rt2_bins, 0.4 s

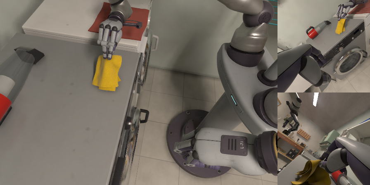R 648 -21 103, 24 80 -55, 16 53 83, 0, tips 17 41 137, 23 56 138, 6 52 136, -11 28 71. L 434 349 147, 0 -1 -100, -93 37 -1, 40, tips 17 -23 137, 25 -80 138, 6 -80 138, -11 -31 88. Camera 607 453 574, -9 -55 -83, -100 8 5

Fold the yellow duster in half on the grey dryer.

0 117 91 93 84 140 127 255 128 128 128 128 128 128 128 128 128 128 128 128 128 128 128 128 128 128 157 128 128 128 128 128 128 128 128 128 128 128 128
